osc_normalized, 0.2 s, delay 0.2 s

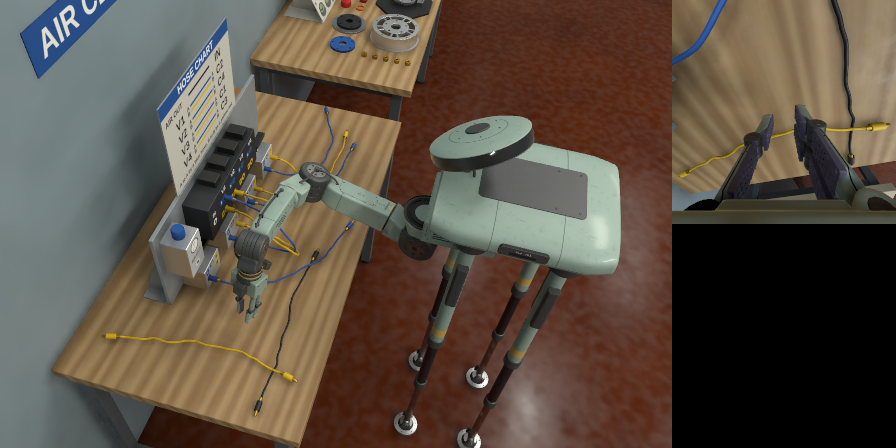R 641 362 86, 6 20 -98, -95 30 0, 27. Base. Camera 216 1169 1528, 15 -63 -76, -96 -28 4

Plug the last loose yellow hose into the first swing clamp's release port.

[-0.066, 0.053, -0.004, -0.001, -0.002, 0.216, 0.55, 0.000, 0.000, 0.000]
